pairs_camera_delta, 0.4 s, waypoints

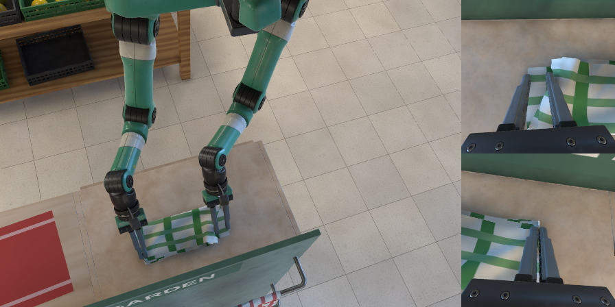R -258 293 1317, 18 89 42, -92 30 -23, 3. L -26 225 1377, 10 87 48, -92 27 -29, 25. Base. Camera 2488, 8 -45 -89

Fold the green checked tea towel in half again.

R: position x=+0 y=+0 z=+0 rotation rx=+0.0 ry=+0.0 rz=+0.1 grip=-3 | L: position x=-7 y=+3 z=+0 rotation rx=+0.7 ry=+1.4 rz=-0.7 grip=+6 | base forward=+0 left=+0 turn_left=+0.0
